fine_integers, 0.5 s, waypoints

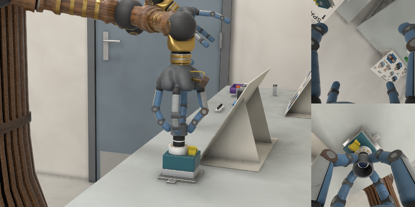R 756 -391 995, 0 0 -100, -100 -6 0, 42, tips 0 -30 178, 30 -1 178, 0 31 178, -31 0 178. L 707 302 1188, 77 7 -64, -64 -3 -77, 195, tips 0 110 179, 110 0 179, 0 -110 179, -110 0 179. Camera 1080 -1786 1341, -27 94 -19, 96 28 2
75627,-39138,99529,-22857,21507,-62,4169,0,-3015,17798,3027,-57,17773,19,3113,17768,-3109,-17,17752,70725,30200,118835,-17350,16300,-7394,19540,0,10973,17884,10981,0,17880,1,-10978,17882,-10981,-2,17880

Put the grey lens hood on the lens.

75601,-39067,99569,-10843,29457,-43,2726,0,-2122,17403,1894,-32,17334,-12,1938,17214,-1893,-16,17235,70721,30188,118844,-17350,16303,-7395,19540,0,10979,17881,10987,0,17877,1,-10987,17877,-10986,-3,17877
